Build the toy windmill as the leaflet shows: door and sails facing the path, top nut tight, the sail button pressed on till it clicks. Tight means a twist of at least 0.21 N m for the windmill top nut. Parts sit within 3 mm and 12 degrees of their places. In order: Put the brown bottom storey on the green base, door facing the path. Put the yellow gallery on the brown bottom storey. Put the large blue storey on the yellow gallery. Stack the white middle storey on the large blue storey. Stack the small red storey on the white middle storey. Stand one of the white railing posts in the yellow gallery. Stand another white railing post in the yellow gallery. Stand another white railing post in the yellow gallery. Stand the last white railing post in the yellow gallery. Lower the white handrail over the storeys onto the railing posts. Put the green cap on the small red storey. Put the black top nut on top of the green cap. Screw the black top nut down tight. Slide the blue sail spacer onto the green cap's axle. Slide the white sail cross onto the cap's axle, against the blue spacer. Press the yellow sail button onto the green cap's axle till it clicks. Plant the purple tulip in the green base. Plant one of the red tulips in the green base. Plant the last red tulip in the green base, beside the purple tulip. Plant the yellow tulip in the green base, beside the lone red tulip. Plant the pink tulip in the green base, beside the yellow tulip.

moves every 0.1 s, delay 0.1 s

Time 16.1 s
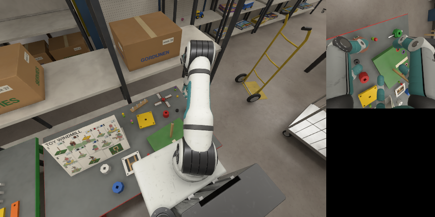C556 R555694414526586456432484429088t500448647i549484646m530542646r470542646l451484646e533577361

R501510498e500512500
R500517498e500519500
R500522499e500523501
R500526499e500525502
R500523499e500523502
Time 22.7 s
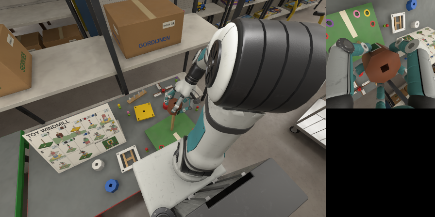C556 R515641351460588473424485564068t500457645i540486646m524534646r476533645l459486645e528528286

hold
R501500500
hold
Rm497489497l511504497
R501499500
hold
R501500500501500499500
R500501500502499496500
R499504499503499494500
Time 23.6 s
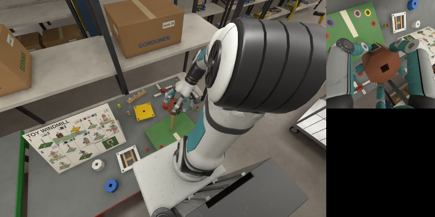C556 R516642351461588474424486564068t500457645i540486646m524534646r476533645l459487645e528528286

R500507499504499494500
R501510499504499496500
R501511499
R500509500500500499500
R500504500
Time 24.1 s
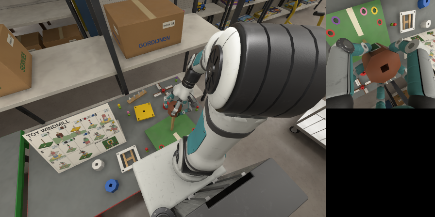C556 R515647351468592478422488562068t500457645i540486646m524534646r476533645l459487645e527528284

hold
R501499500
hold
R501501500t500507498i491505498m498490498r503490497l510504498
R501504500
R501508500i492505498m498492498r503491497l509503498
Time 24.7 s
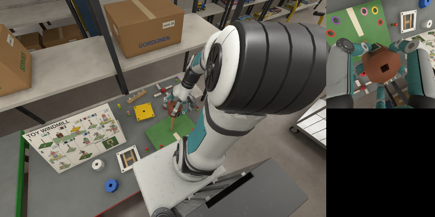C556 R515648351469592478422489562068t500457645i540486646m524534646r476533645l459487645e527528285

R500511500i493505498r503492498
R500515499t500506499
R501520499500500501500
R501523500499500503500
R502522501498500504500
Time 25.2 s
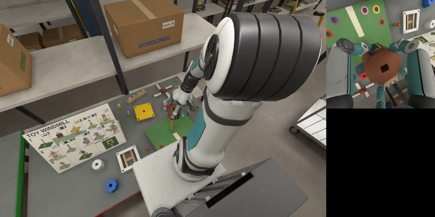C556 R515656351468592477422488562068t500457646i540486646m525534646r475533645l459487646e528528292

R502520500497500505500
R502520501496500505500
R502522501496500505500
R501523501497500505500i492503498m497492498r502492498l507503499
R501524501
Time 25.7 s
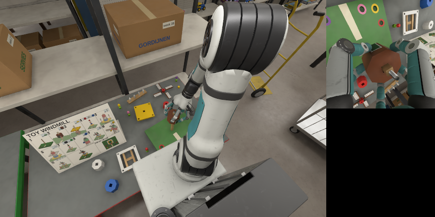C556 R515668351461588472423486562069t500457646i541487646m525534646r476534645l460487645e531532308

R501527501
R501532500
R501537499
R500540499
R500540500m495492497
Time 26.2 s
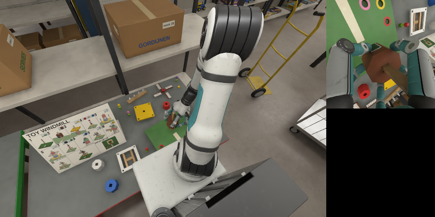C556 R515684351459586471424485563069t500457646i541486646m526534646r476534645l459487645e534539325

R500535501500500501500
R501525501
R501518500
R501514500
R501509500
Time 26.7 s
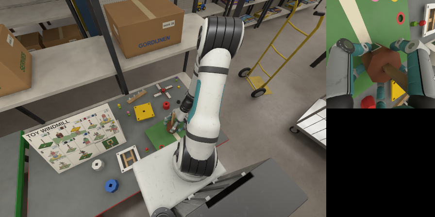C556 R515701351458586470424485563069t500457646i542486647m526534646r476533645l459487646e537550341

hold
Ri491504497m494493497r502493498l508502498
hold
hold
R501502500
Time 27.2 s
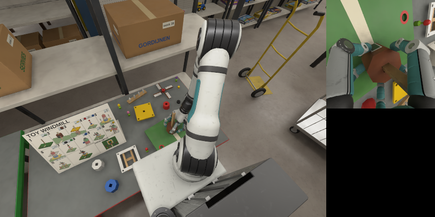C556 R515704351459586471424485563069t500457646i542486647m526535646r476533645l459487645e537552343

R501503500t500505499i493503498m496494498r501495499l506501499
R500503500t500502500i497501500m498498500r500498500l502500501
Rt500499500i499500500m499500500r499500500l499500500
R500501499i500499500m499500500r499500500l499500500
Rt500499500m500500499r499501500
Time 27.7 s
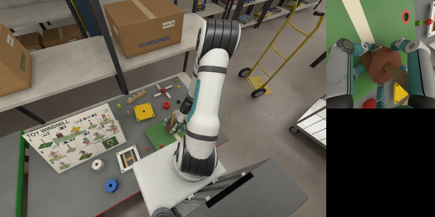C556 R515705351459586471424485563071t500456646i543486647m526536647r476534645l458486645e537552343

Ri500500499m501501500r499501500l499500500
Rt500497500i503500499m502502500r498503500l498500500
Rm502502500l498500500
Rr499501500l498500500
hold
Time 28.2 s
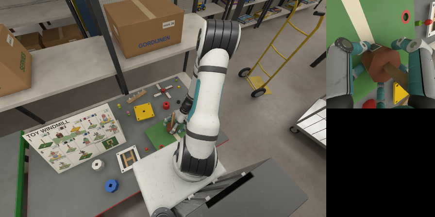C556 R515705351458586471424484563078t500453646i546485646m528538646r473537645l455485645e537553343

Rr499501501l499500501
Rt500499500r498502501
Rm500501500
Rl499499501
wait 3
R501494499t500496500i503499500m502503500r498503500l495498500
R502487500t500495500i505498500m503504500r497505500l492497500
R505481502l494498500
R509475505l498499500
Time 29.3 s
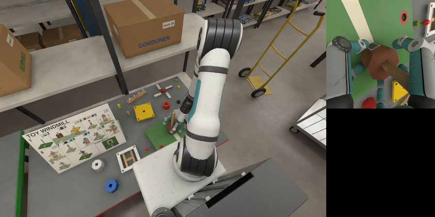C556 R516702351458586471424484563086t500448646i549484646m530542646r470541646l451484646e537551341

R512467508r499501500
R514463510500499499500
R513470514503490499500
R510481519507480498500t500498500i502500500m502502500r499502500l499500500
R504491531508476497500t500494500i505499500m504505500r497505500l495499500
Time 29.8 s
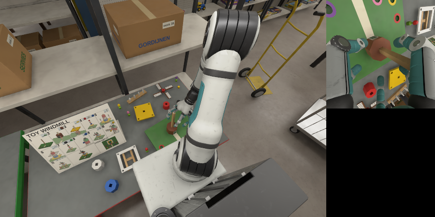C556 R522686357461587470420484558091t500447646i551483646m531543646r469543646l448483646e537541329

R496496542509476495500t500491500i508498500m505507500r495507500l492498500
R484504548508481493500t500490500i510497500m506508500r493508500l490497500
R472510547506489491500t500489500i511496500m506509500r493509500l489497500
R459514538505499490500t500489500i511496500m507509500r493509500l489496500
R450515527506507489500t500489500i511496500m507509500r493509500l489496500
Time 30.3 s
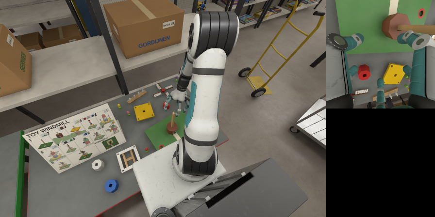C556 R517686379482594472403488523114t500434646i562480646m538552646r462552647l438480647e528545335

R445515516506513490500t500489500i510497500m507509500r493509500l489496500
R443515508506517491500t500490500i510497500m507509500r494509500l490497500
R444515502506518493500t500491501i510497500m507509500r494509500l490497500
R446514499506518494500t500490500i510497500m506509500r494509500l490497500
R449511498507519495500
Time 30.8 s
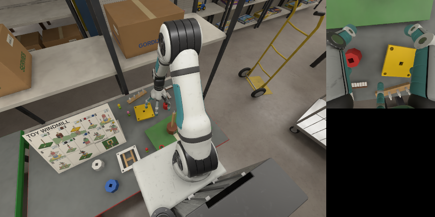C556 R489695388495598483410503544151t500417647i579475646m549567647r451567647l421474647e510551340

R453508497507519496500i503499500
R458502497507519497500
R464498497506519498500
R476496498505517499500
R487497499504513500500
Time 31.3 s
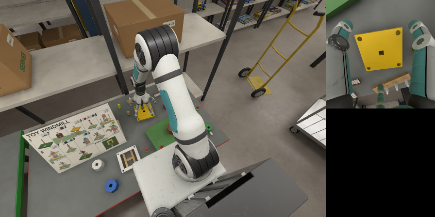C556 R464698387500600496431503573158t500410646i586472646m553573647r447573647l414472647e495554337

R495504500503507501500
R499511500
R501509500
R501503500500500500500
hold
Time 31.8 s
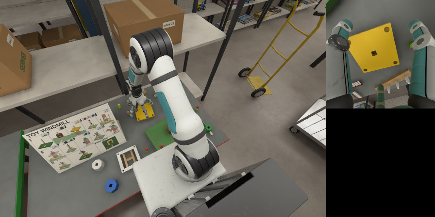C556 R460701388500600500441500581158t500410646i586472646m553573647r447573647l414472647e493556337

hold
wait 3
R502498500
hold
hold
hold
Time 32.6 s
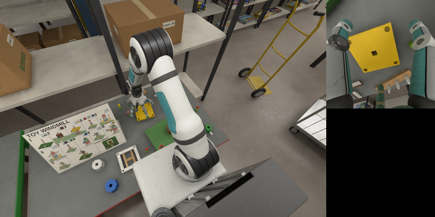C556 R460701388500600500441500581158t500410646i586472646m553573647r447573647l414472647e493556337

Ri502499500l499500499
Ri509497496l492497496
Ri516495491l484495491
Ri517494490l479493487
Ri513496492l484495489
Ri512496490l489496492
Ri506498494l493498494
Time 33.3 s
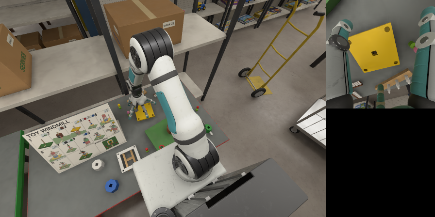C556 R460701388500600500441500581158t500410646i605466636m553573647r447573647l394466635e493556337

hold
Ri505498496
R501503499t500503500m498497500r502497500
R501511499t500505500m497496500r503496500
R500518500t500505500m497496500
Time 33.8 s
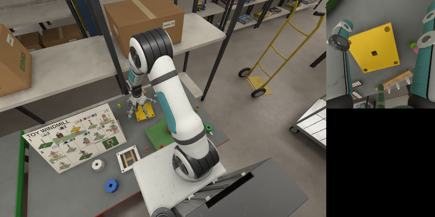C556 R460702388500600500441500581158t500411647i611464631m552572647r448572647l387464629e492556337

R500522500t500501500m500499500r500499500
R501521500t500506502i498501502m497496502r503496502l503501502
R501516500t500501500i501500500m500501500r500501500l500499500
R501511500500500501500t500504501i499501501m497496501r503497501l501500501
R501508499t500508502i496501504m495493502r505493502l504501503
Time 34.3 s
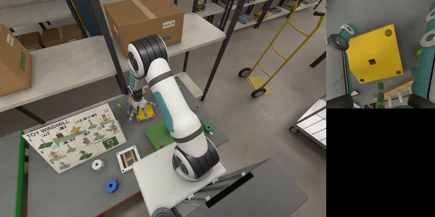C556 R460712388500600500441500581150t500418648i612464630m549567648r451567648l389464630e489563342

R502505499t500498499i500500499m501501499r499501499l499500500
R501502500i503499497r498503498
R501500500r497504498
hold
Rt500503500m500500499r500499500
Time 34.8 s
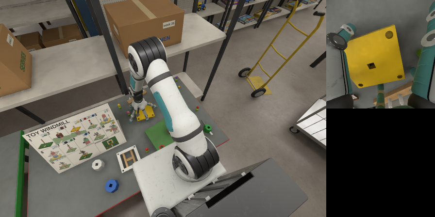C556 R460715388500600500441500581151t500416647i613464629m549568647r451568647l388463629e489565343

Rt500507500m498496500r502496500
Rt500510500m496494500r505494500
Rt500510500m494492500r506492500
Rt500507500m493491500r506492500
Rt500496500m499500500r500499500
Rt500502501i496501504m499498501r502495501l504501503
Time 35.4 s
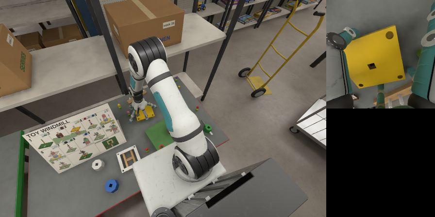C556 R460715388500600500441500581132t500426646i613463629m543559647r456562647l388463629e489565343

Rt500509502i494502505m496495502r505491502l506502505
Rt500512502i494502505m495492502r507491502l506502505
Rt500514501i494502505m493490500r509487501l506502505
Rt500514500i494502505r509486500l506502505
Ri494502505r509484500l506502504
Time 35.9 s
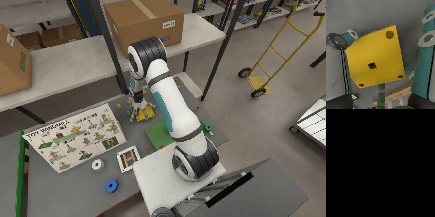C556 R460715388500600500441500581126t500427648i606465635m538552648r457562647l394465635e489565343

Rt500514500i494502504m496497500l506502504
R501498500i495502503r508484501l506502504
R501492500i496501502l507502504
R501485499i495502503r508483501l507502504
R502474499i494502503m495498500l507502504
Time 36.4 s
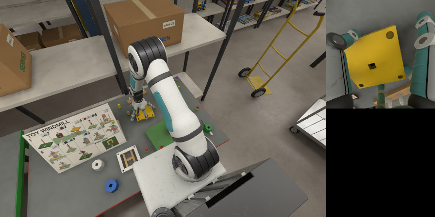C556 R460714388500600500441500581125t500428647i598468641m538551648r457561646l403468641e489564343

R504464499500498500500
R513452498500495500500
R522445496499492500500i496501502l502501501
R530442494499492499500
R535443493499492499500
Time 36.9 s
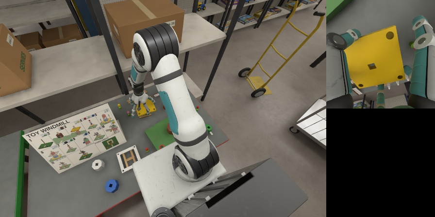C556 R464693387499600500435500576125t500428647i591470644m537552648r456561646l410471645e498550333

R536445492499493500500
R536446491499493500500
R536447490500494499500
R535448489500494499500
R532453491500495499500
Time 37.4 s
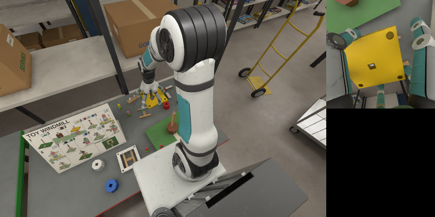C556 R483663382499600499426500567125t500428647i589471645m537552648r456561646l411471645e514534312

R528460494500496500500
R521471495r508482501
R514480497499498499500
R507490499
R502496500
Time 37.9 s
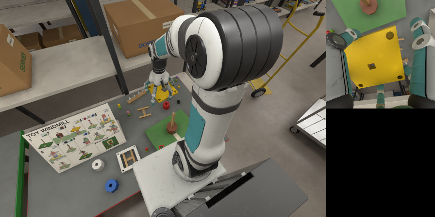C556 R495644379499600499422500562125t500428647i589471645m537552648r456561646l411471645e523529297

hold
hold
hold
B499500500
B491500500
B477500500
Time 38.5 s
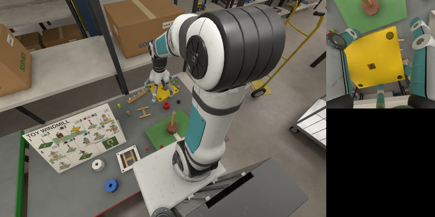C556 R496644379500600499421501562125t500428647i589471645m536552648r456561646l410471645e523529296

B462500501
B451501501
Rt499513500m497499500r509482501 B446501500
B448501500
B456500501
